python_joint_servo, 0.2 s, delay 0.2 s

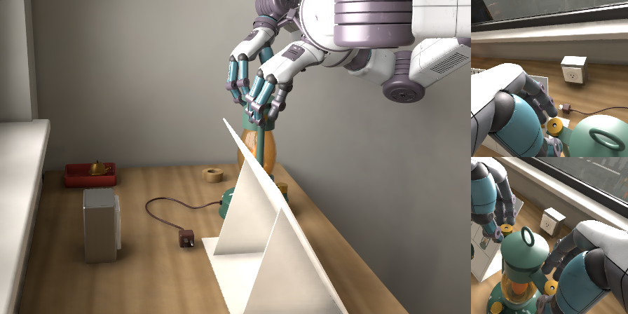R joints 32 53 1 112 80 -84 -2, 596 -367 260, -14 24 -96, 86 50 0, 34, tips 22 31 153, 34 85 155, 9 85 154. L joints 105 3 -97 105 55 -107 150, 598 -208 259, 19 -19 -96, -70 -71 0, 33, tips 21 -31 153, 34 -85 155, 9 -85 155. Torso joints 524. Base. Camera 823 1136 598, -11 -95 -30, -99 11 3
right.servo_j([0.566, 0.923, 0.018, 1.949, 1.397, -1.463, -0.031])
right.gripper.move(0.034)
right.move_thumb(0.022, 0.031, 0.153)
right.move_index(0.034, 0.085, 0.155)
right.move_middle(0.009, 0.085, 0.154)
left.servo_j([1.832, 0.055, -1.696, 1.836, 0.954, -1.875, 2.614])
left.gripper.move(0.033)
left.move_thumb(0.021, -0.031, 0.153)
left.move_index(0.034, -0.085, 0.155)
left.move_middle(0.009, -0.085, 0.155)
torso.move(0.524)
base.move(0.000, 0.000, 0.000)

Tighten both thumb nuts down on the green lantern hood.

right.servo_j([0.567, 0.923, 0.017, 1.949, 1.396, -1.464, -0.032])
right.gripper.move(0.015)
right.move_thumb(0.021, 0.042, 0.153)
right.move_index(0.034, 0.076, 0.155)
right.move_middle(0.009, 0.076, 0.154)
left.gripper.move(0.014)
left.move_thumb(0.021, -0.041, 0.153)
left.move_index(0.034, -0.075, 0.155)
left.move_middle(0.009, -0.076, 0.155)
